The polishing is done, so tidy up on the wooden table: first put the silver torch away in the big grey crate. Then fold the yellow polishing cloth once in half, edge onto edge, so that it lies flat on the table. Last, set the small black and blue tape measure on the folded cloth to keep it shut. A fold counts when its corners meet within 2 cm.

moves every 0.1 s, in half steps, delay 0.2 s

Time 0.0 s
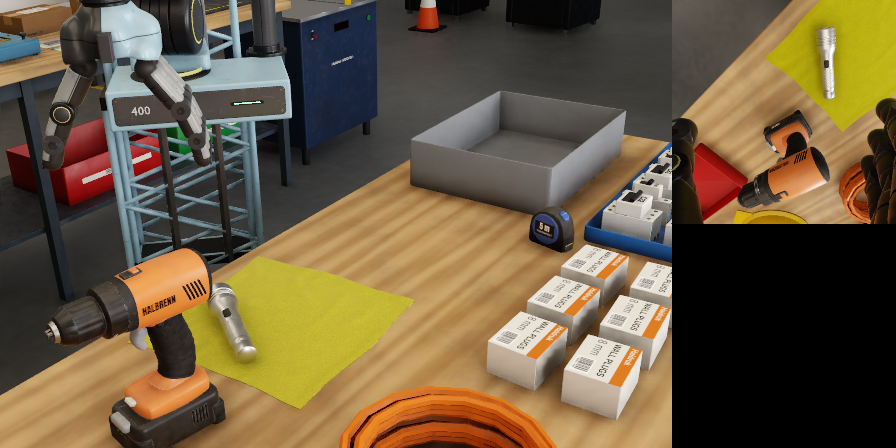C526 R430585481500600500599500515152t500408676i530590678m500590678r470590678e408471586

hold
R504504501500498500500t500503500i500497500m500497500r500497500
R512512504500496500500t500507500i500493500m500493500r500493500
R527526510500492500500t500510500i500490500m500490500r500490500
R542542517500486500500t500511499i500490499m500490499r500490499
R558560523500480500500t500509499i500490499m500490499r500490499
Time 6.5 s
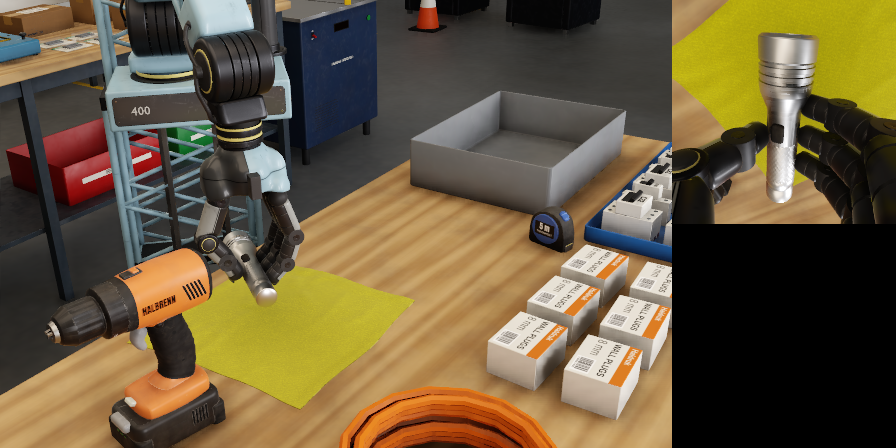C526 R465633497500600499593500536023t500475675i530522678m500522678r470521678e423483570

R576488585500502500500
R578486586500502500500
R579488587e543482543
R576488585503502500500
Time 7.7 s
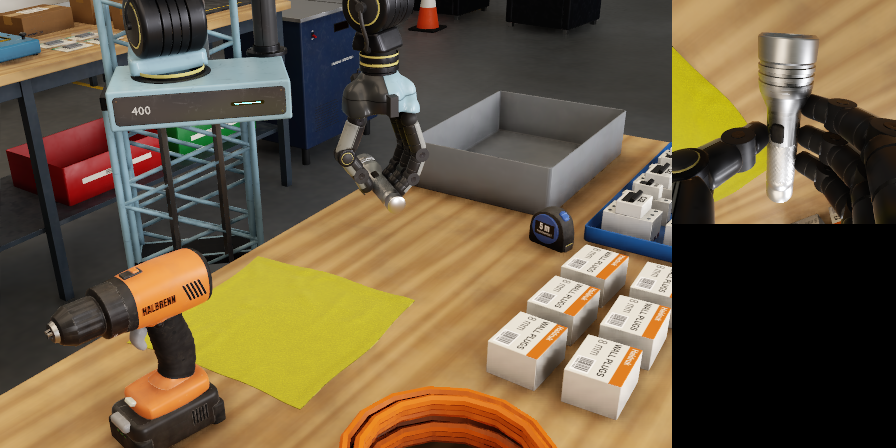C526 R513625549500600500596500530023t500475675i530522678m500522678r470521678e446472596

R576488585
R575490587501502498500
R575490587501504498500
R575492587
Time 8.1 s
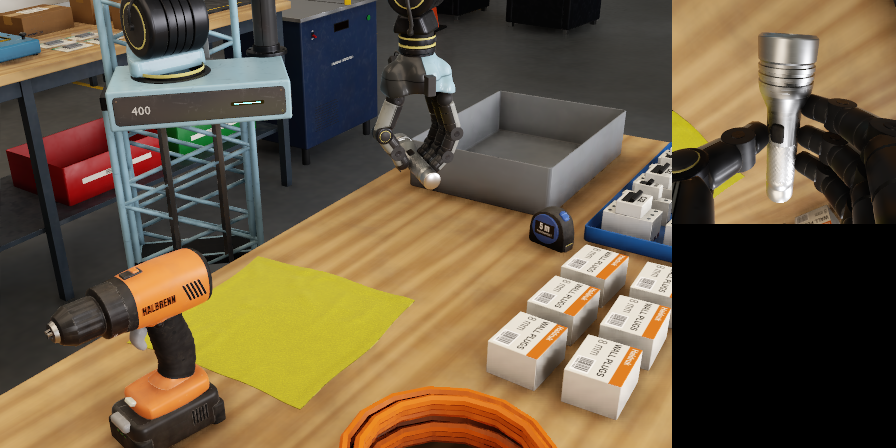C526 R530622569499600500596501528023t500475675i530522678m500522678r470521678e456472604

R574492588
R573492590501502498500
R573492590
R570496590500502500500
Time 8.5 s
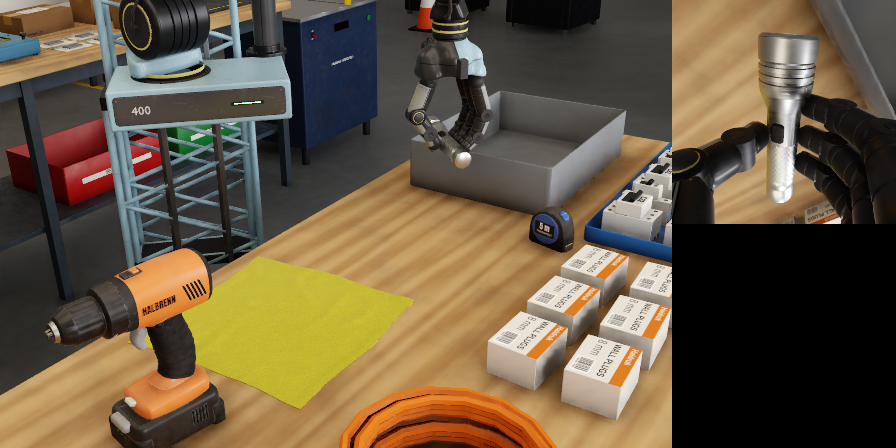C526 R544621585500600500596500526023t500475675i530522678m500522678r470521678e462473608

R570496590500502500500
R570496590
R570496590501502498500
R570498590501502498500
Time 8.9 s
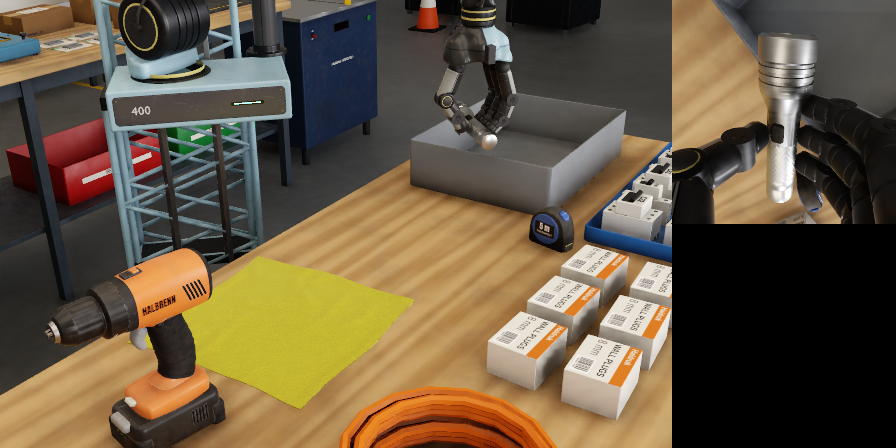C526 R558620604500600500597500525023t500475675i530522678m500522678r470521678e471476615

R570504590501502498500
R565516587e557530541
R555540574501502498500e559536535
R542562557e559544522
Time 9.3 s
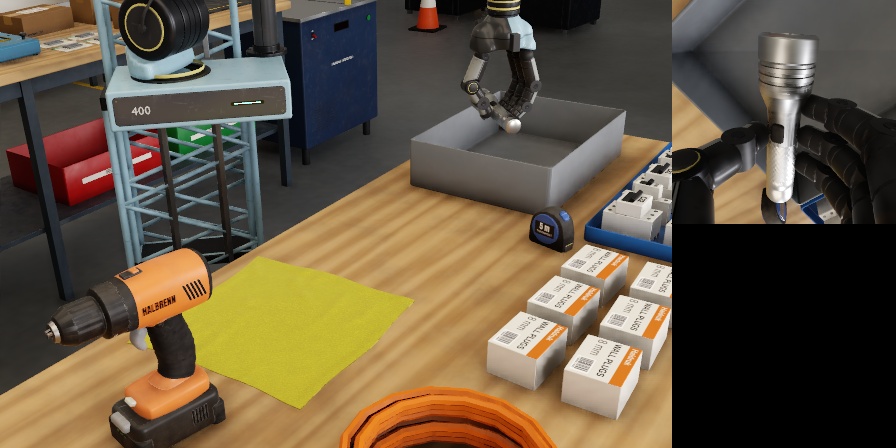C526 R574621625500600500597500523023t500475675i530522678m500522678r470521678e484482624

R523582530e554546508
R510588513e549546502
R502586504e542542497
R498576499e536538495
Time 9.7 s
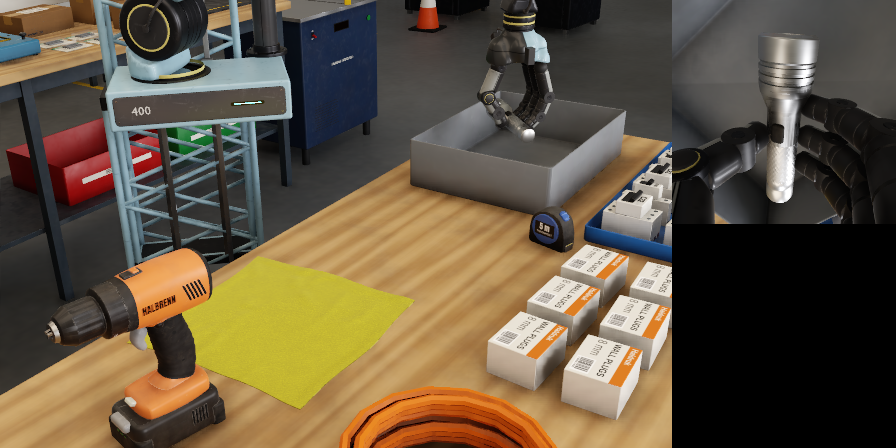C526 R582635635500600500598500522023t500475675i530522678m500522678r470521678e496491627

R497558498e528530496
R497542500e520522497
R499528502e514516498
R500522500e511514498
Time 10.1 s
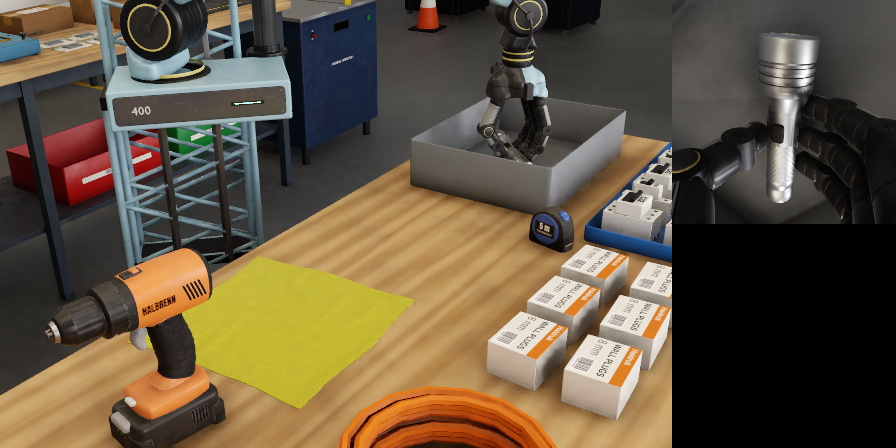C526 R582649636500600500598500522023t500475675i530522678m500522678r470521678e501497627

Re506508499
R498502499
hold
hold
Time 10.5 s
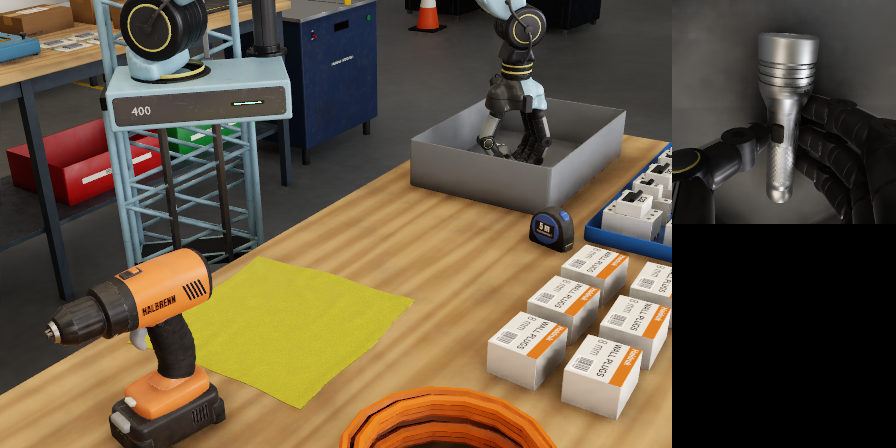C526 R583654636500600501597500522023t500475675i530522678m500522678r470521678e503500626

R500500500499500502500t500515495i500490497m500492498r500492498
Rt500505498i500497499m500497499r500497499
Rt500499500i500501500m500501500r500501500
hold
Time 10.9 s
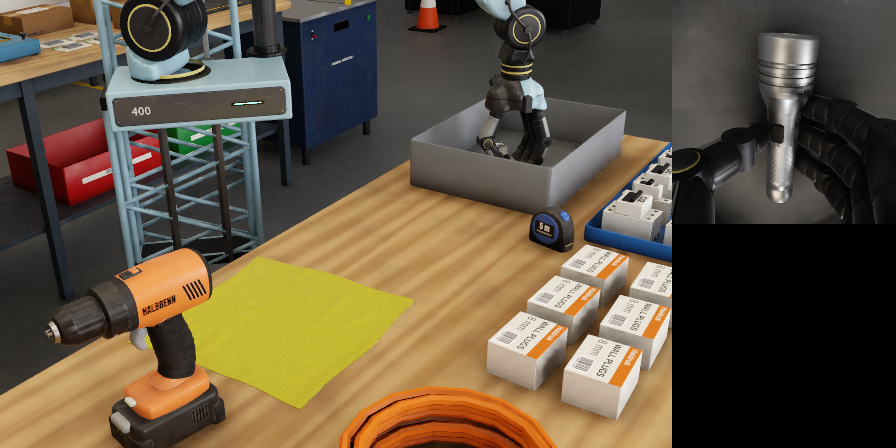C526 R582654636500600500597500522023t500475675i530522678m500522678r470521678e503500627

Ri500501500m500501500r500501500
Rt500499500i500501500m500501500r500501500
Rt500497500i500503500m500503500r500503500
Rt500493500i500507500m500508500r500509500
Rt500490500i500508500m500509500r500510500
Rt500494500r500507500
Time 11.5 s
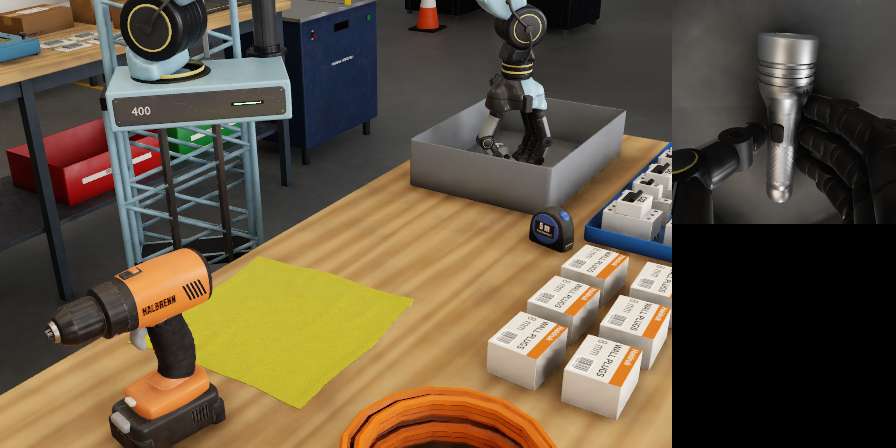C526 R582654636500600500597500522029t500472676i530524678m500524678r470524678e504500627

Ri500504500
hold
hold
hold
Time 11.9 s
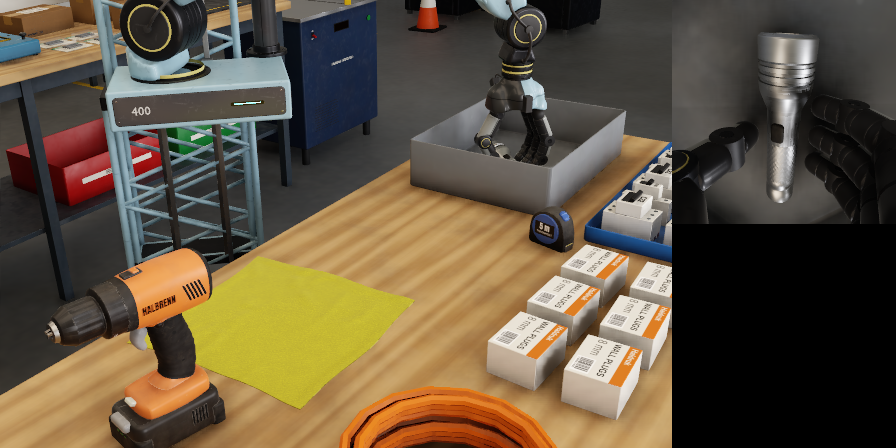C526 R582654636500600500597500522045t500465676i530533678m500533678r470533678e504500627

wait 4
R497498500
R497488500
R500476500
R500452500
R500430500
R499408502
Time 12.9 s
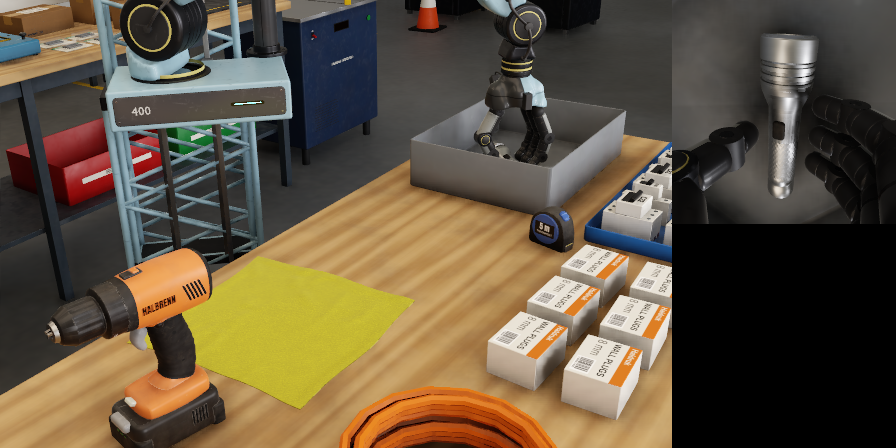C526 R582652636500600500597500522045t500465676i530533678m500533678r470533678e503498627

R499398502
R500404500
R500418497
R500444500
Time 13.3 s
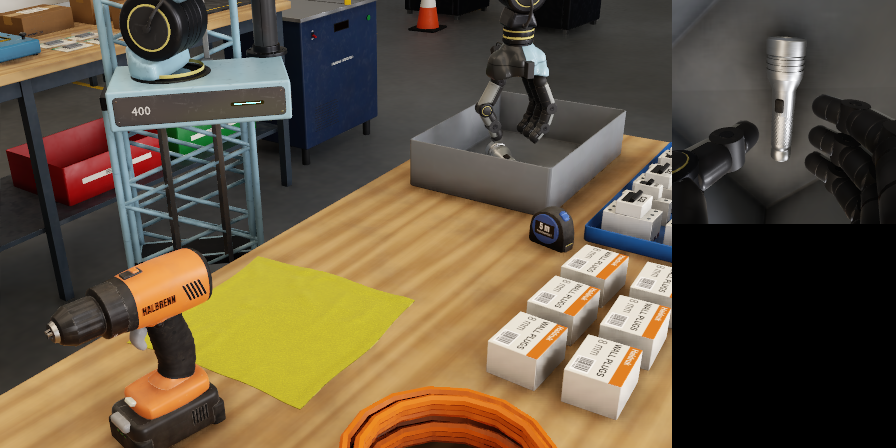C526 R582632636500600500597500522045t500465676i530533678m500533678r470533678e492487628

R500464500
hold
R498494499
hold
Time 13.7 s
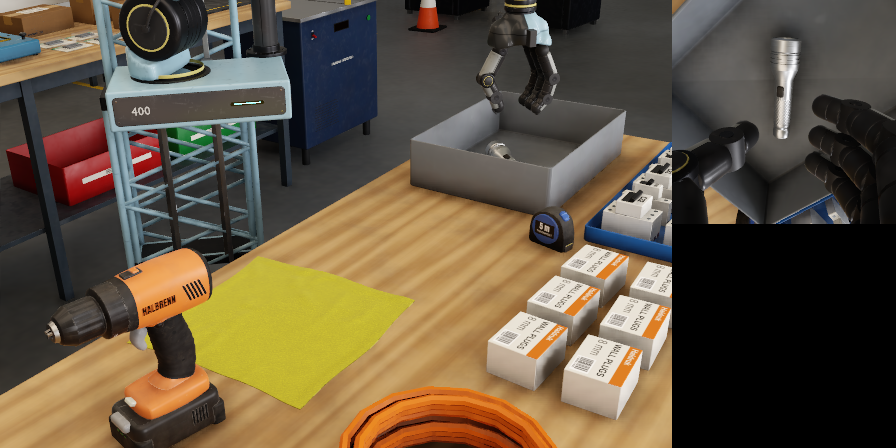C526 R582621636500600500597500522045t500465676i530533678m500533678r470533678e488484628

hold
R500500500r500501500
Rt500492503i500513502m500508502r500513502
Rt500473506i500538503m500527505r500539503
Rt500454503i500574489m500545502r500574489
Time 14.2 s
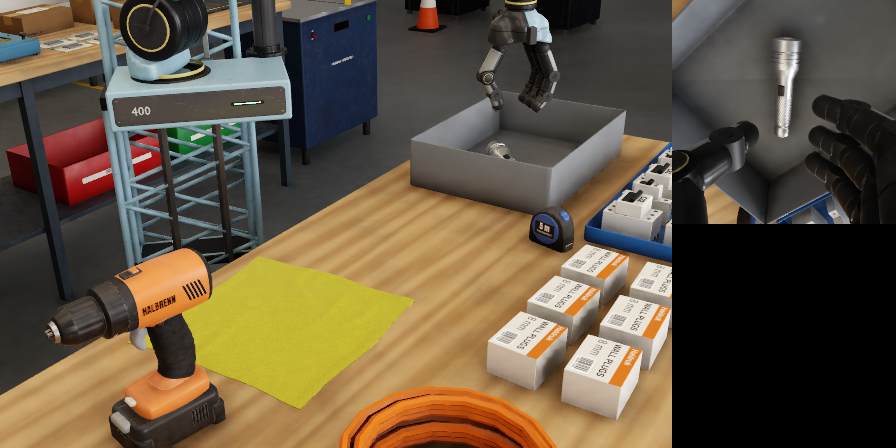C526 R582621636500600500597500522045t500465676i530533678m500533678r470533678e488484628

Rt500451498i500569484m500546498r500569483
Rt500464494i500547482m500533495r500547482
Rt500481495i500524485r500520488
Rt500491497i500514489r500513490
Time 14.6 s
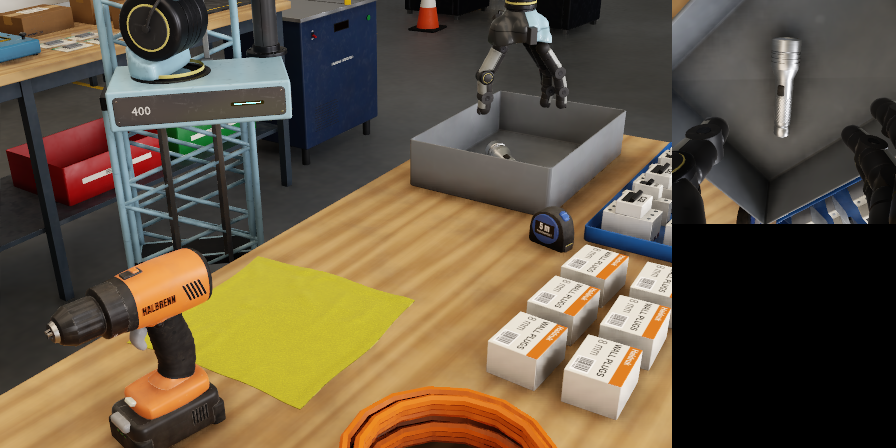C526 R582621636500600500597500522123t500427681i530598674m500574682r470598674e488484628

hold
R498500499t500500499m500499499r500507494
R494500491t500505500m500495500
R488500479t500508500m500492500
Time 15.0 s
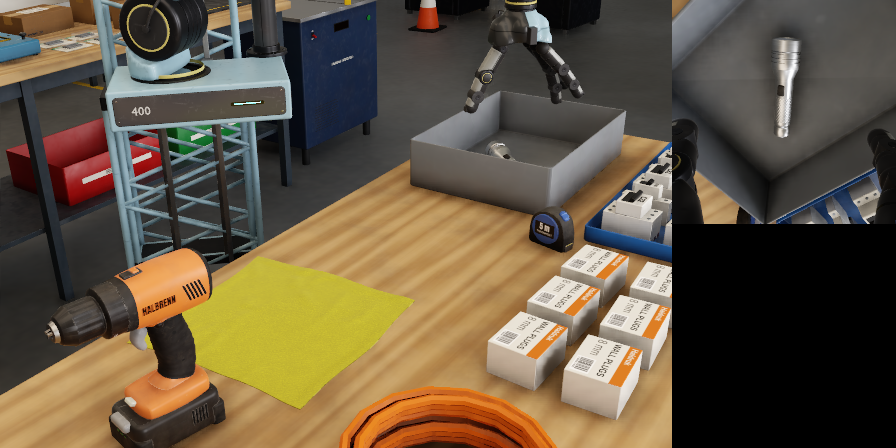C526 R582621636500600500597500522152t500407676i530623658m500590678r470622659e488484628

R476498459t500510499m500491500
R463498439t500510499m500490499
R452500421t500509499m500490499
R447500410t500507500m500489500
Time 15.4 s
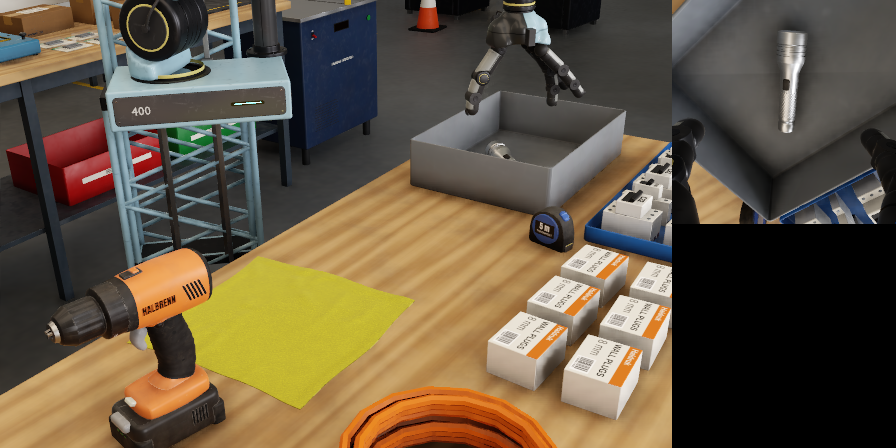C526 R580621632500600500597500522142t500416677i530625657m500582679r470625657e486483626

R447500405t500506500m500489500
R444500405t500506500m500489500
R442500404t500507500m500489500
R445498403t500508499m500489500
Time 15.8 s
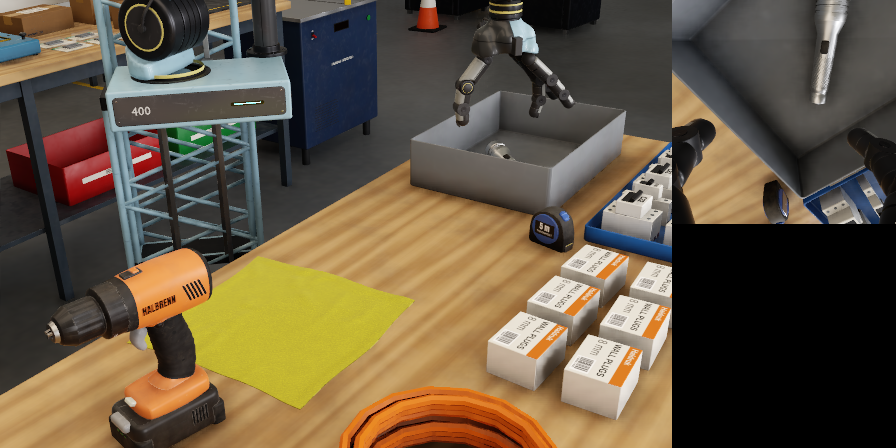C526 R570621614500600500597500522120t500425676i530625657m500569678r470625657e479480619

R445500403t500508499m500488500
R444500405t500508499m500488500
R444500405t500509500m500488500
R444498405t500509500m500488500
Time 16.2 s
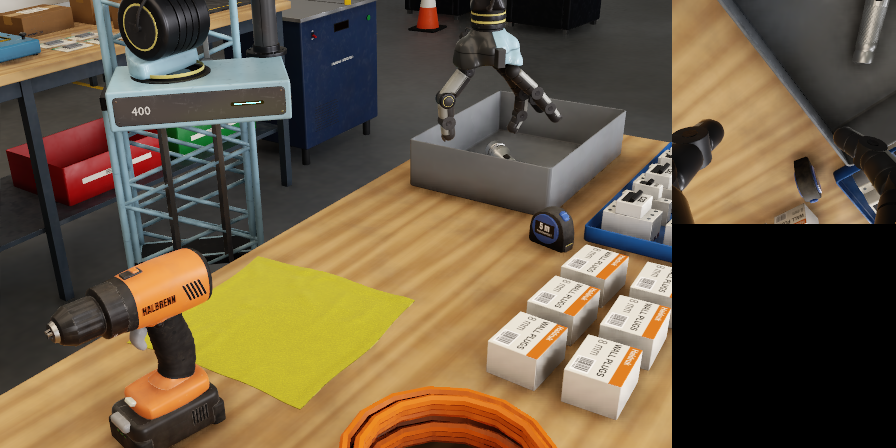C526 R559621594500600500597500522098t500433676i530625657m500555678r470625657e471477611

R445498403t500510500m500488500
R445500403t500510500m500488500
R444504405t500510500m500495500
R444508405t500510500m500495500
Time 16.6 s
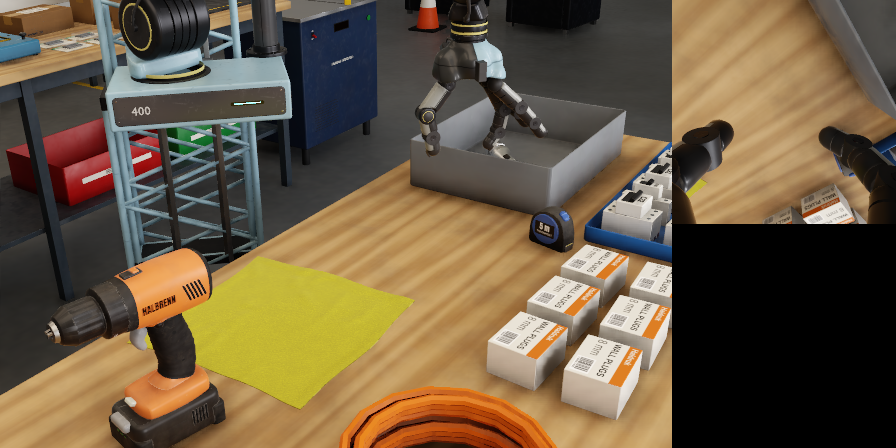C526 R548621574500600500597500522075t500443676i530625657m500541678r470625657e464476603

R445514406t500511500m500496500
R445518406t500512500
R447524407t500512500m500498500
R447528407t500502500i500499500m500495499r500499501
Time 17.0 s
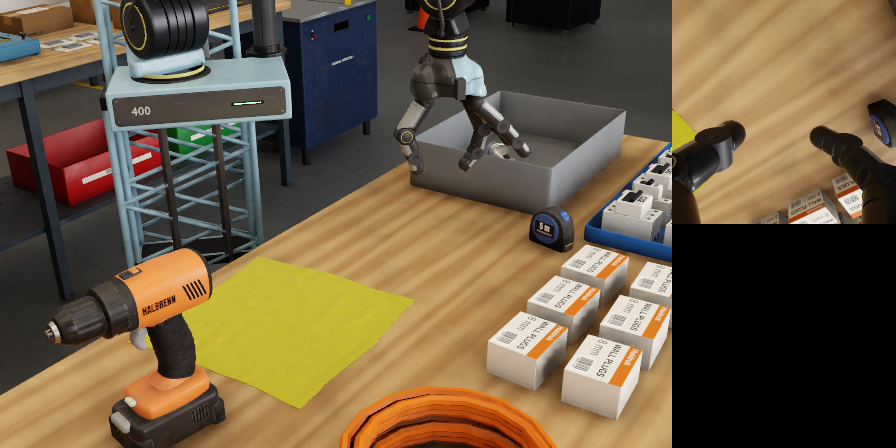C526 R535623552500600501597500522054t500455676i530625657m500533678r470625657e457478593

R447534410t500507498i500495504m500486496r500495504
R447538410t500502500i500501500m500501500r500501500
R448542413t500502500m500501501r500501499
R449544414t500502501m500508502
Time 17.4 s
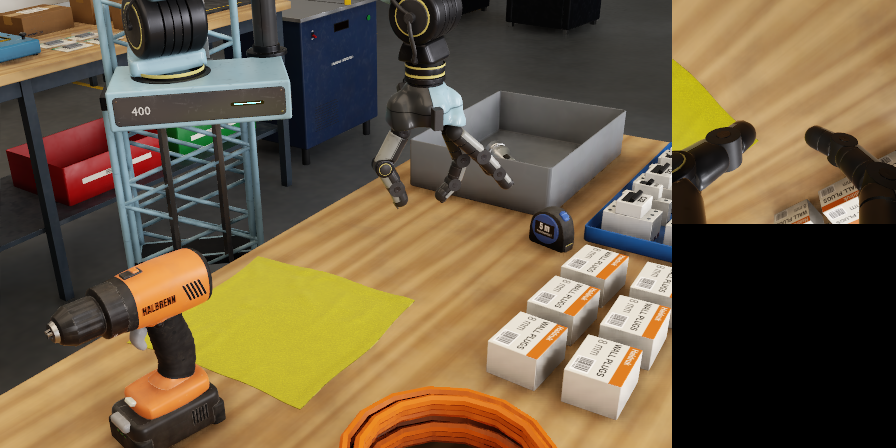C526 R524629533500600501597500522037t500463675i530622659m500524676r470622659e454484582

R455540423
R461534435
R474524455
R483514472
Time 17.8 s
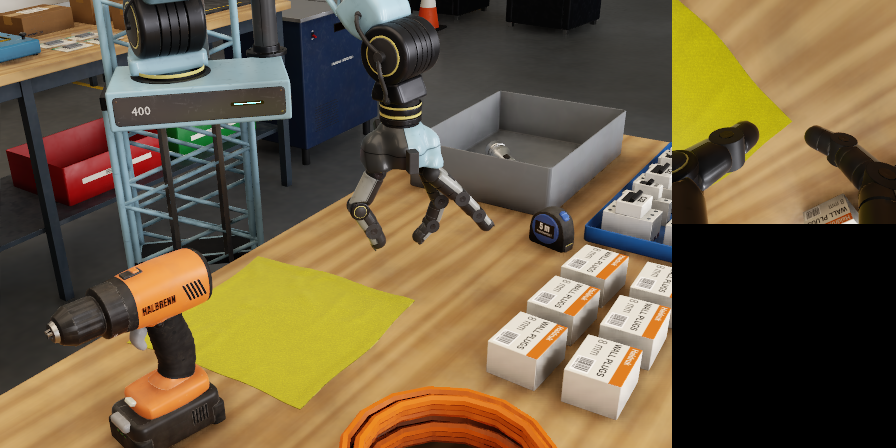C526 R516637517500600501597500522041t500465676i530624657m500530678r470624657e452489573

R493506490
hold
R500498500
hold
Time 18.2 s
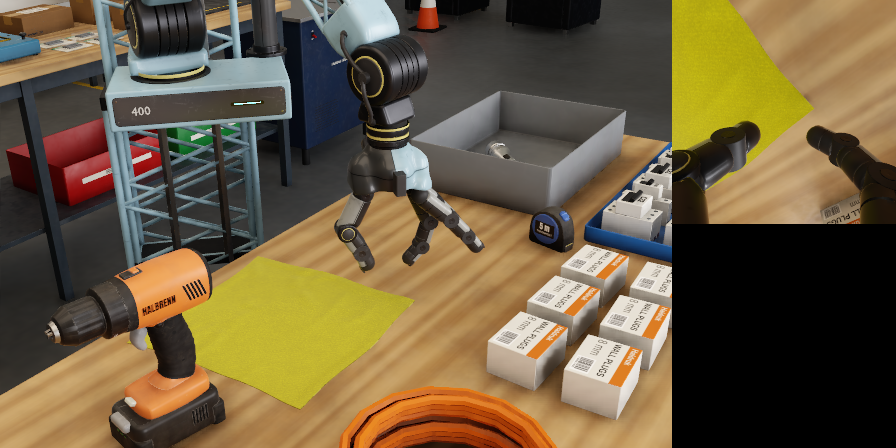C526 R512641511500600501597500522042t500466676i530624657m500531678r470624657e450492569

R500500500
R500508500
R500518500500500497500
R500532500501498496500
R497544500501498496500
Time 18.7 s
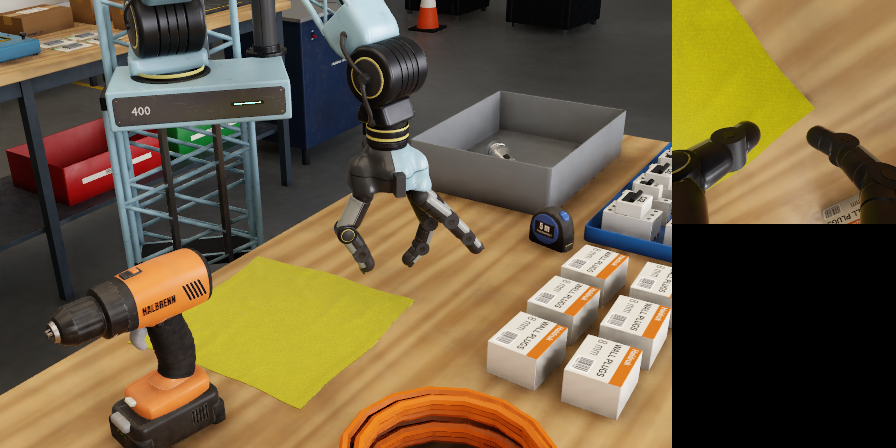C526 R512642511500600500597500522042t500466676i530624657m500531678r470624657e451492569

R497550500501498496500
R499546502
R500534500
R499526502
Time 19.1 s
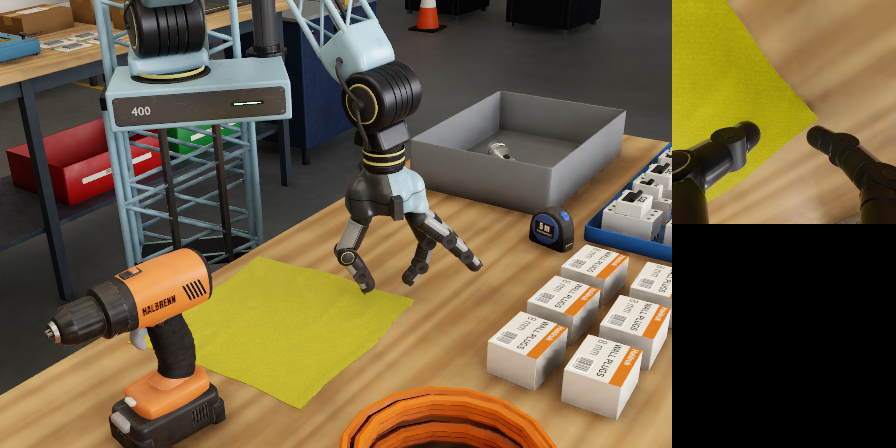C526 R512650511503600501597497524042t500466676i530624657m500531678r470624657e451496565

R500518500
R500514500
R500508500
hold
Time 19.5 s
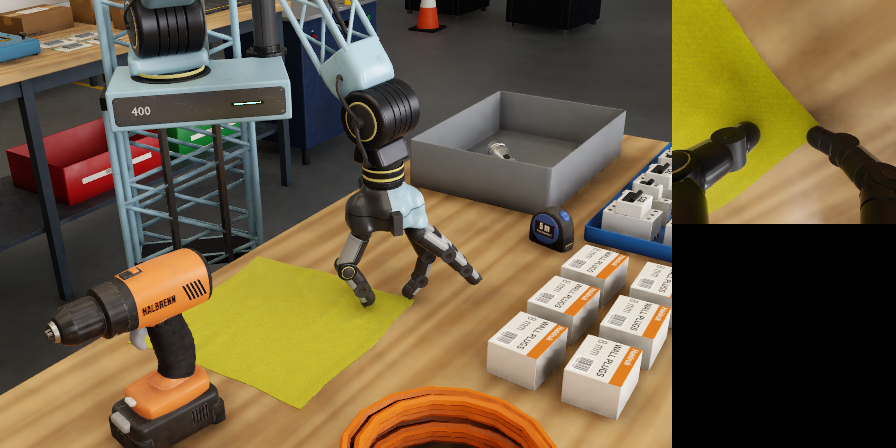C526 R512656511503600501597497524042t500466676i530624657m500531678r470624657e452500562

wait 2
R500504500
R498506499
R498508499
R500510500
R500510500
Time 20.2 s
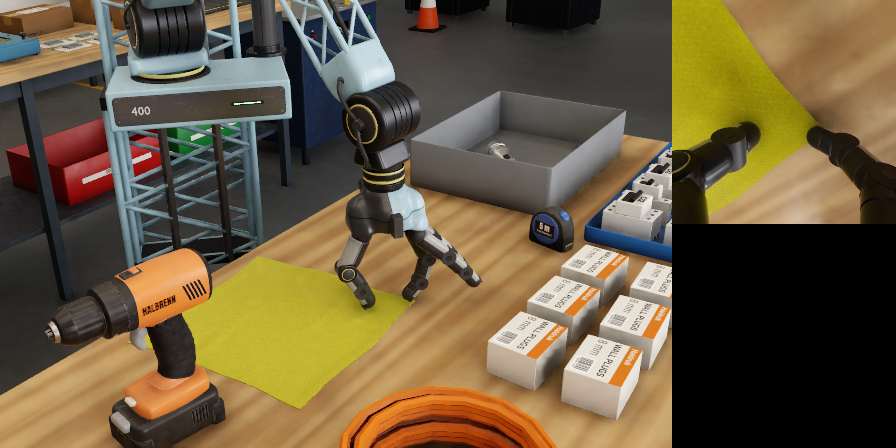C526 R512656511503600501597497523041t500467676i530624657m500531678r470624657e453500562

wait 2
Rt500502500m500497500
R500508500t500504500m500496500
Rm500496500
Rm500496500
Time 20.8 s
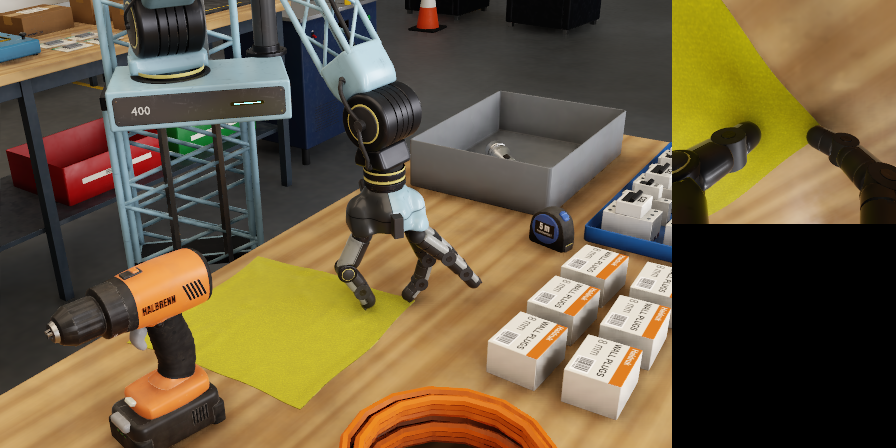C526 R512656511502600500597498523041t500467675i530624657m500531678r470624657e454501562

Rt500504501m500496501
Rm500496501
Rt500499500m500495500
Rt500498500m500494499
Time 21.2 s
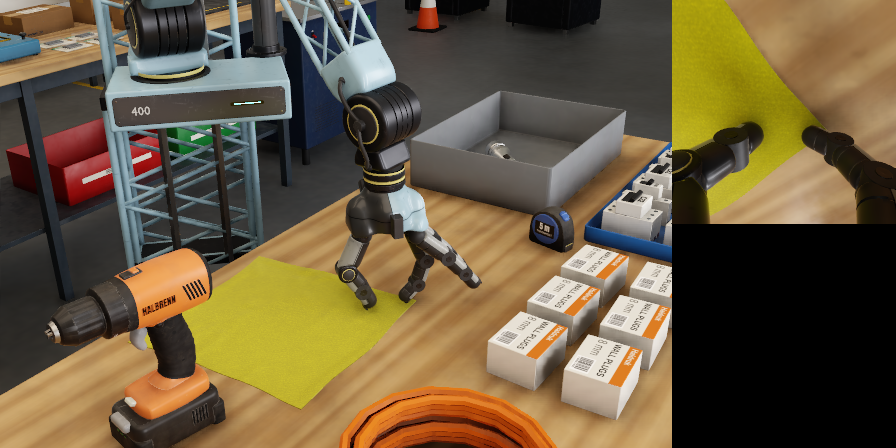C526 R511656511502600500597498523033t500469675i530624657m500526678r470624657e453501562

Rm500494499
Rm500495500
Rm500496500
Rm500496500
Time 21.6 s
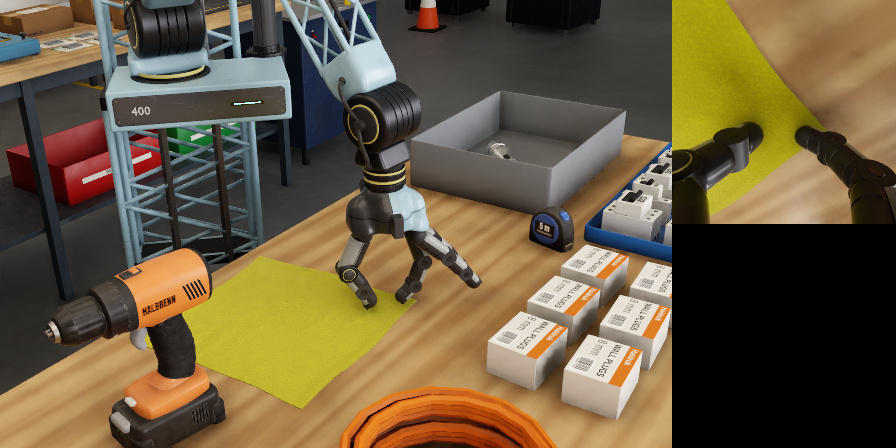C526 R512656511502600500597498524027t500469675i530624657m500519678r470624657e453501562

Rm500495500
hold
Rm500495500
Rm500495500
Rm500495500
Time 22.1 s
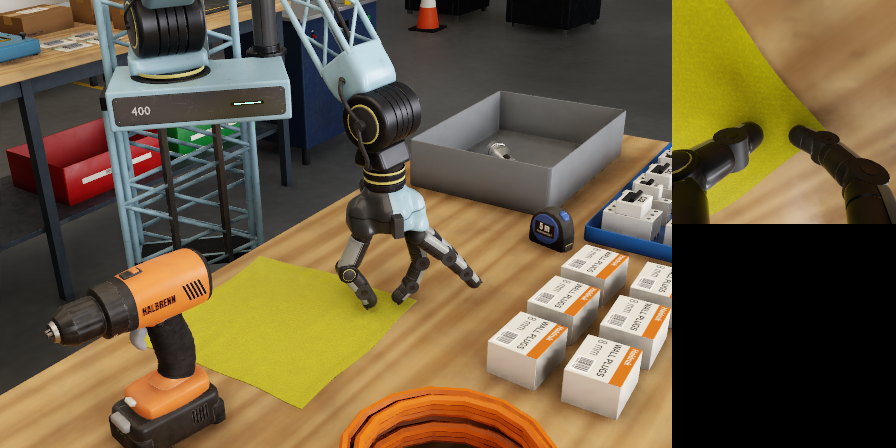C526 R512656511502600500597498524021t500469675i530624657m500514678r470624657e453501562

Rm500495500
Rm500495500
R499506502m500495500
R495498504t500502500m500496498
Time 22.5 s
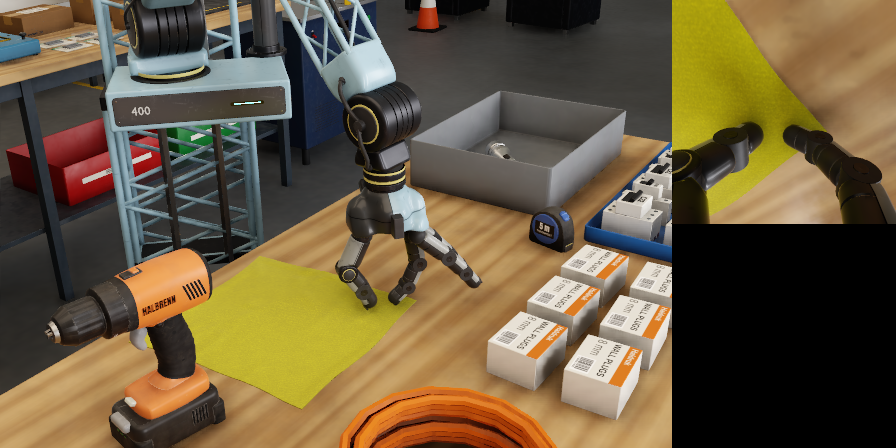C526 R512656511502600500597498524015t500469675i530624657m500508678r470624657e453501562

R490488507t500510498i500495504m500486493r500496504
R484470511t500517495i500493506m500477486r500493506
R482458511t500518494i500493506m500477486r500493506
R484460511t500496502i500504497m500509505r500503497
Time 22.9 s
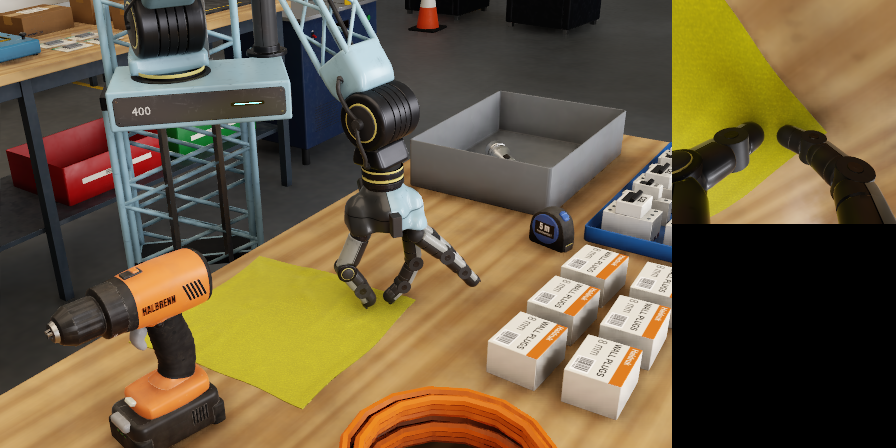C526 R511656511503600501597497524007t500471675i530624657m500502676r470624657e452499563

R488472506t500499502m500508506
R493486502t500500502m500512505
Rt500502501
Rt500504501
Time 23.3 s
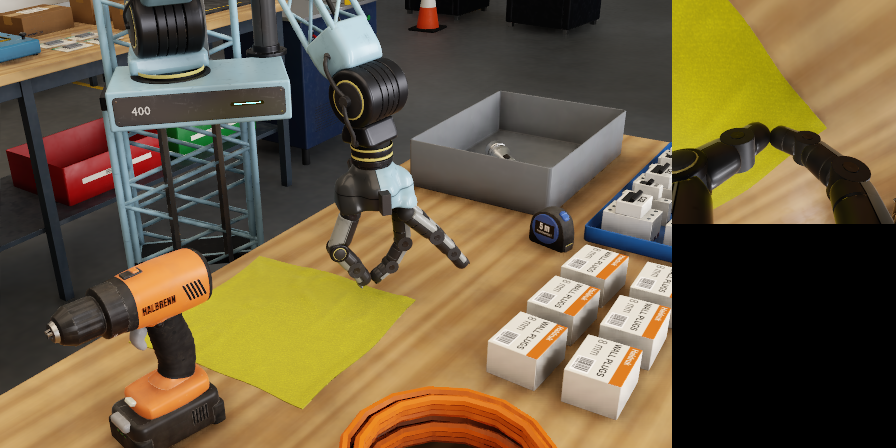C526 R508648513503600500597497524001t500475675i530623658m500499676r470622659e448494566

R500500500t500504500
Rt500505500
Rt500505500
Rt500505500
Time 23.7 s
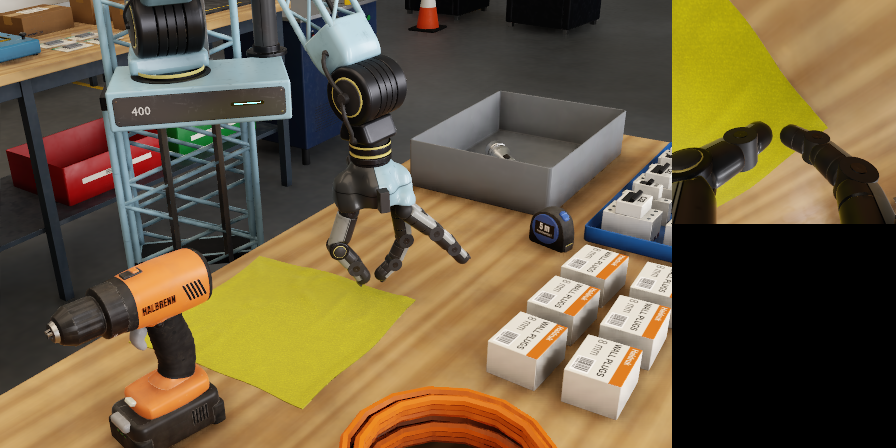C526 R507648513503600501597497524005t500478676i530625657m500507678r470625657e448493567

Rt500505500
Rt500505500
Rt500505500
Rt500505500
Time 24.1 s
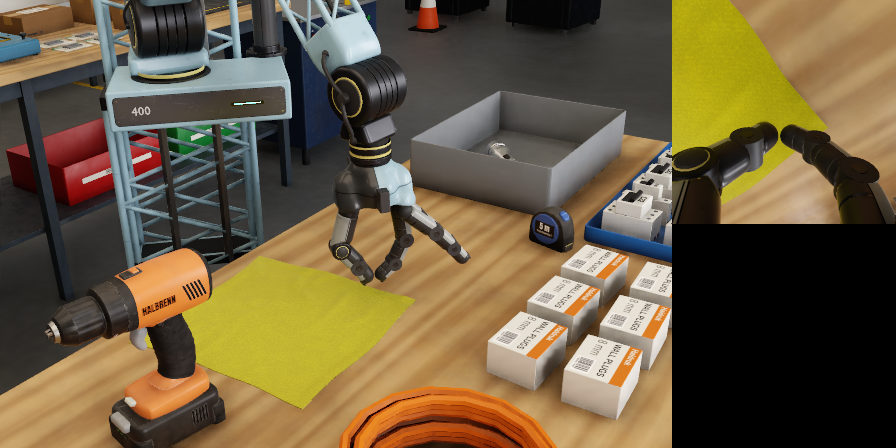C526 R507648513503600501597497524000t500484676i530625657m500507678r470625657e448493567

Rt500505500
Rt500504499m500494498r500499501
Rt500504498i500494505m500492497r500493506
Rt500503498i500493506m500494498
Ri500493506r500492506
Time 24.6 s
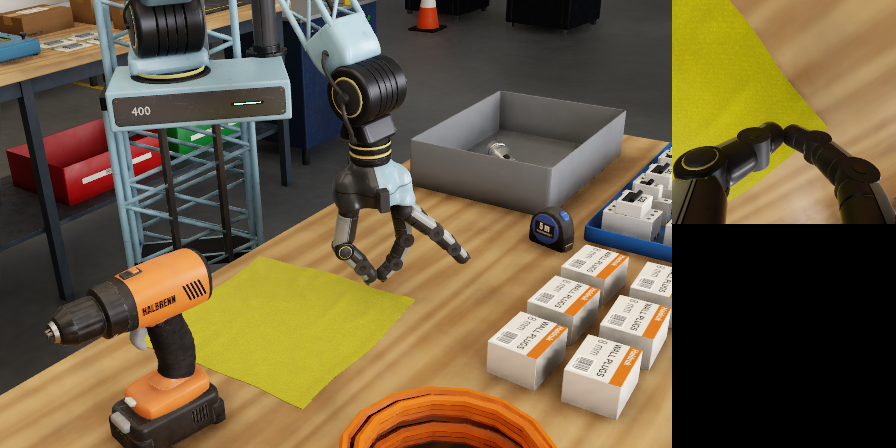C526 R507648513503600501597497524000t500488676i530624658m500507678r470623658e448493567

Ri500494504r500492506
Rt500503499i500496503r500493505
R501500498t500500499i500499501m500499499r500497502
R502504497t500490500i500505496m500510500r500505497
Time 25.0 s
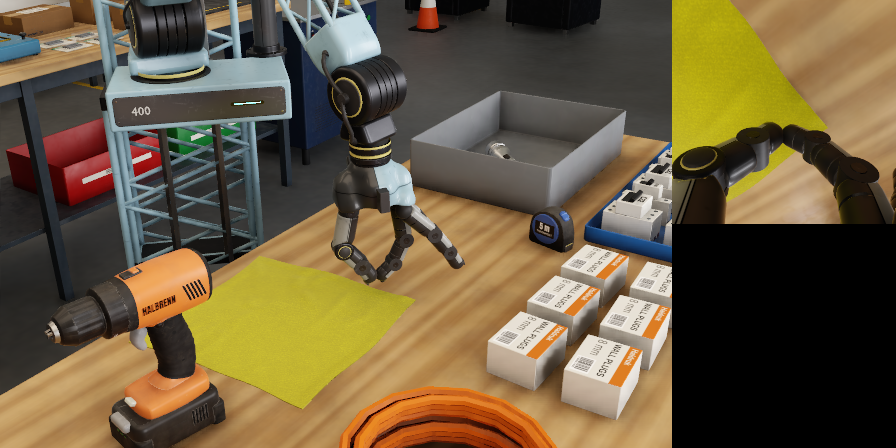C526 R507648513503600501597497524000t500488676i530616664m500507678r470615665e448493567

R506506495t500481500i500508493m500522500r500511492
R509508494t500480500i500505495m500524500r500511491
R509506494i500505496m500517500
R508506493i500505496
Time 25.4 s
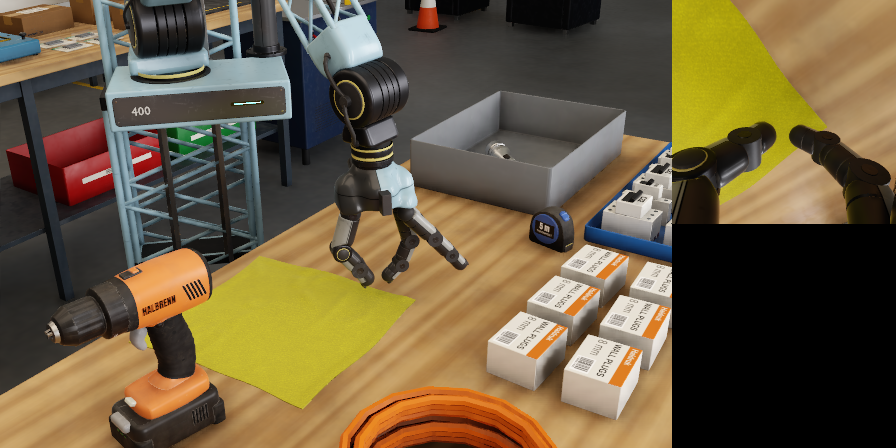C526 R508649513503600501597497524019t500477676i530618663m500520678r470621661e448494566

R508506493t500497500m500502500
R508508496i500505496r500503497
R508510496
R506510495r500503497
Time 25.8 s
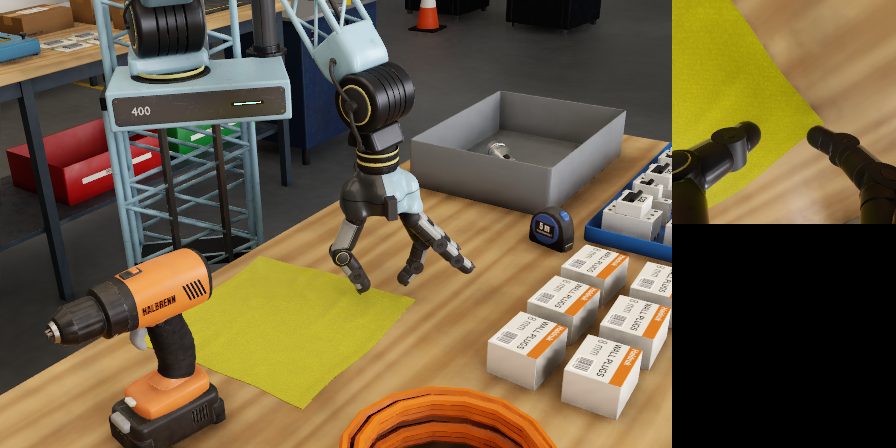C526 R510650511503600501597497524041t500466676i530622660m500531678r470621661e450496565

R505512496r500503497
R504514498
R503516500r500503497
R500516500r500503497
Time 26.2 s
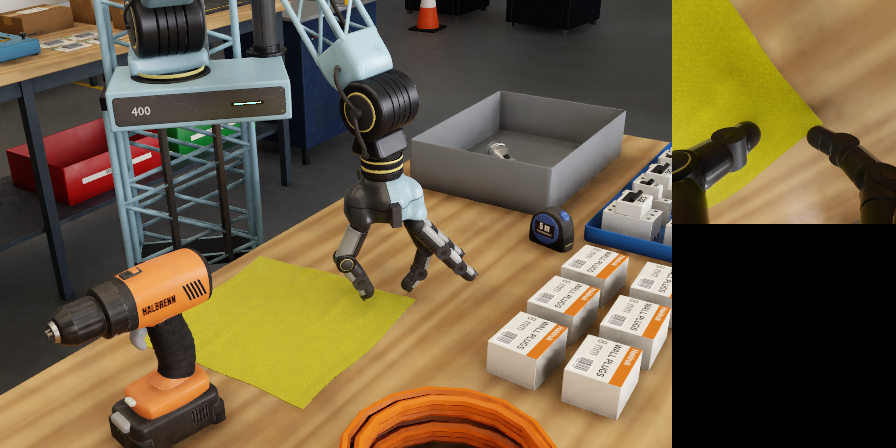C526 R511653511503600501597497523041t500466676i530623659m500531678r470618662e451498563

R500516500r500503497
R499514502r500503497
R499510502r500505496
hold
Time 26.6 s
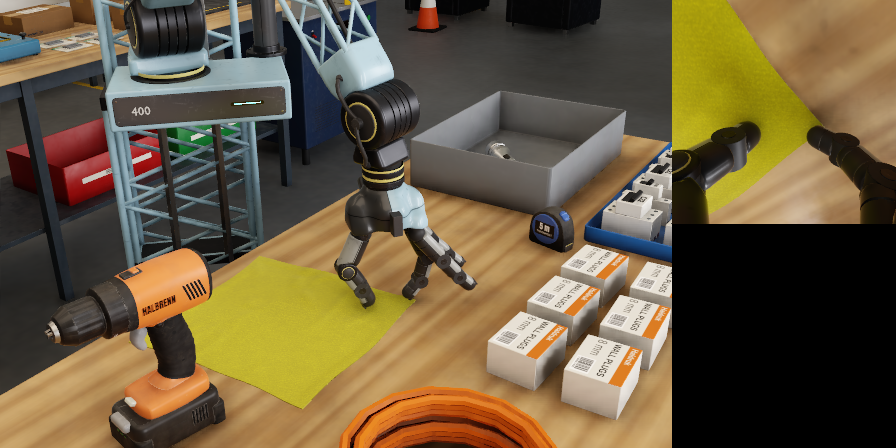C526 R512656510503600501597497524041t500466676i530623659m500531678r470616664e452500562

R500504500r500505496
Rr500505496
Rr500504496
Rt500503500m500497500
Rt500504500m500495500
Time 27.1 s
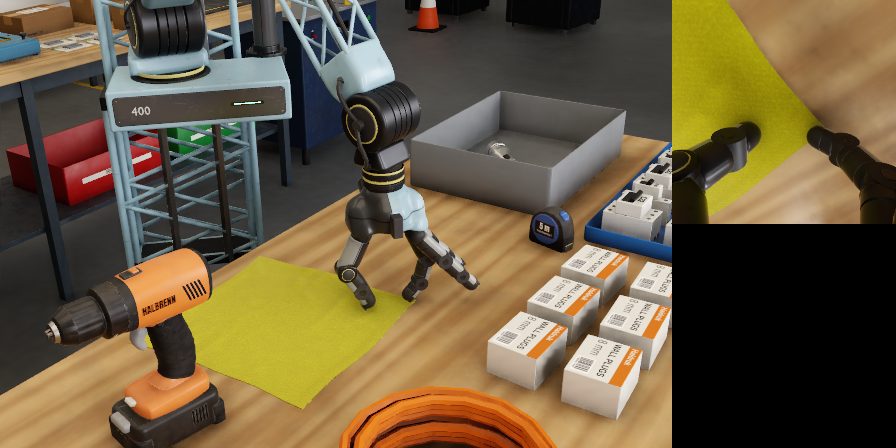C526 R512656510503600501597497524041t500467676i530623659m500531678r470622660e453500562

hold
Rt500504500m500496500
Rt500504500m500496500
Rt500504500m500496500
Rt500504500m500496500
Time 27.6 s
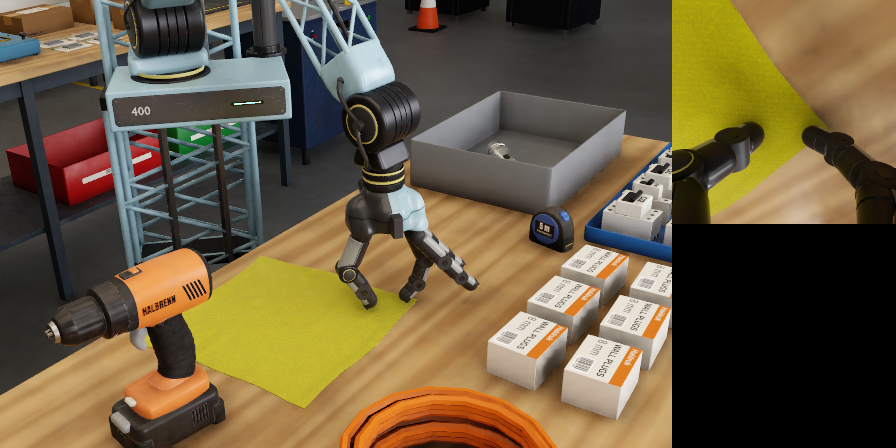C526 R511656510503600501597497524033t500470675i530623659m500526678r470620661e453500562

Rt500504500m500496500
Rt500504500m500496500
Rm500496500
Rt500504500m500496500
Rm500496500
Rt500503500m500496500
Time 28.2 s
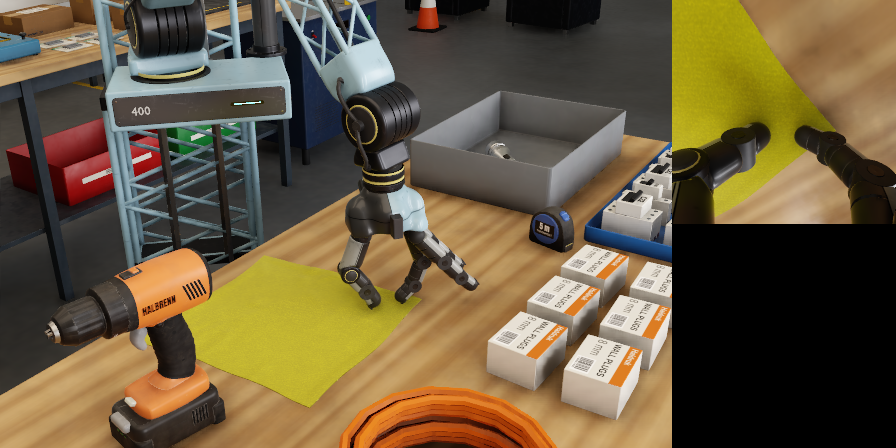C526 R512656510503600501597497524019t500476675i530623659m500519678r470620661e453500562

Rt500503501m500496500
Rt500503501m500496500
Rt500503501m500495500
Rt500504500m500495500
Rt500505500m500495500
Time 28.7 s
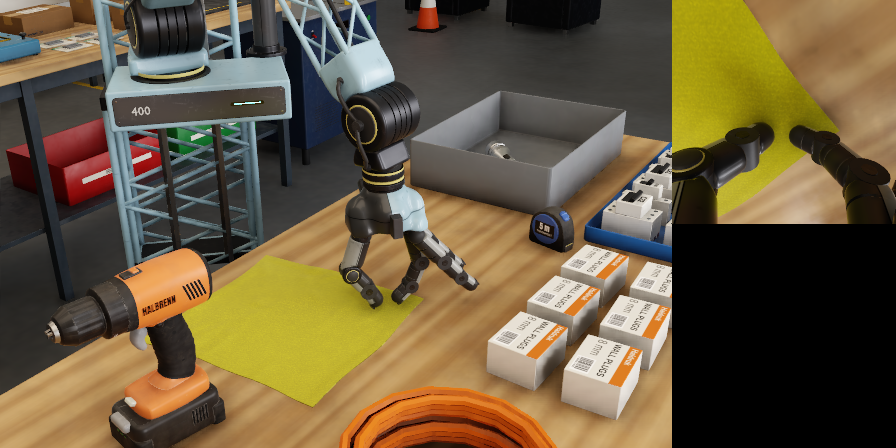C526 R511656510503600501597497524011t500479676i530623659m500514678r470620661e453500562

Rt500505500m500495500
Rt500504500m500495500
Rt500504500m500495500
Rt500504500m500495500
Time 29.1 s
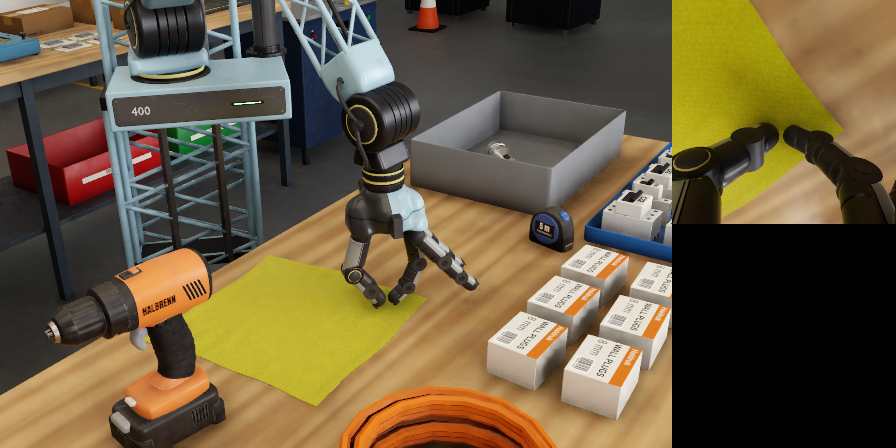C526 R511656510503600501597497524001t500484676i530623659m500509678r470620661e453500562

Rt500504500
Rt500505500
Rt500505500
Rt500506500
Rt500507499
Rt500507499
Rt500507497i500501499m500488495
